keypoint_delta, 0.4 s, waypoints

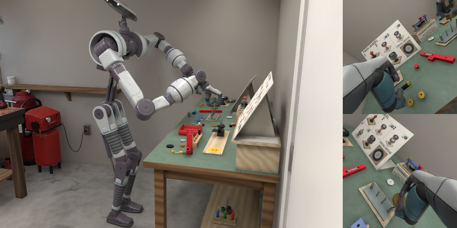R 303 508 2148, 3 100 -1, 99 -3 11, 0, tips 24 44 134, 27 72 135, 9 56 79. L 268 502 2601, 18 98 3, -92 16 37, 13, tips 24 -34 133, 26 -81 135, 8 -54 93. Base. Camera 1455, 0 25 97, 100 0 0

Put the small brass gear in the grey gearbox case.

R493509536495500500504500501t501514493i503488493m500499501 L514546523475501486471508505t500499501i500500500m500500501 B500500500
